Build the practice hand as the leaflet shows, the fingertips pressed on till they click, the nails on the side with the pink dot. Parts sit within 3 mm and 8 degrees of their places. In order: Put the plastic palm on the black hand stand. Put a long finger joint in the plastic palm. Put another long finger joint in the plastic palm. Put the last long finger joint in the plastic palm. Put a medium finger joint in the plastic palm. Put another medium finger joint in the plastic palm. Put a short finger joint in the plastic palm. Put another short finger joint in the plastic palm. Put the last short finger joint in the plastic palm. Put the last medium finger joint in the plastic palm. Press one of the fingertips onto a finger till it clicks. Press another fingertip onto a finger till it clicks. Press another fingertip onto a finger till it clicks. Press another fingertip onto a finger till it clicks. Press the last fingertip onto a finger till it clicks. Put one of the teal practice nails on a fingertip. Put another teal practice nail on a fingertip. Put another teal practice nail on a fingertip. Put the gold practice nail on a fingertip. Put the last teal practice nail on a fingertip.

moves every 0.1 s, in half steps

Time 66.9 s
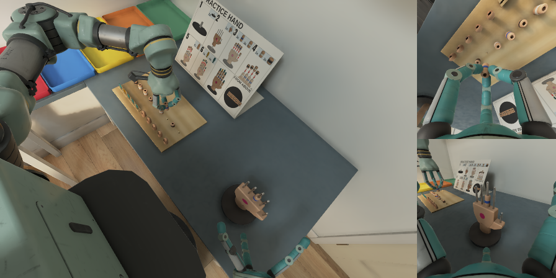C562 R541628258515500599586550487142t500391627i596555629m404555629e514633132 L475638357500600500451500587011t500512646i514492646m489494646e405583363

L539420452
L554426435
L563436424
L567448420
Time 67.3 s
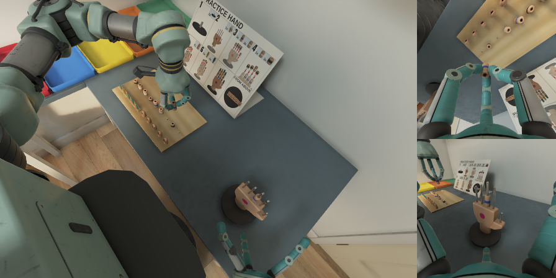C562 R541628258515500599586550487142t500391627i596555629m404555629e514633132 L484625347500600500451500587011t500512646i514492646m489494646e418578365

L565456420
L565462420
L565462420
L565462418
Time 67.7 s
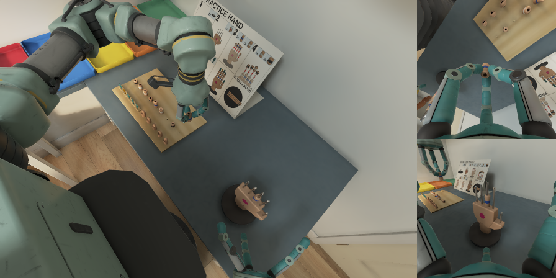C562 R541628258515500599586550487142t500391627i596555629m404555629e514633132 L497617332500600501451500587011t500512646i514492646m489494646e437576364

L565460416
L569460416
L573460418e604460462
L573462420
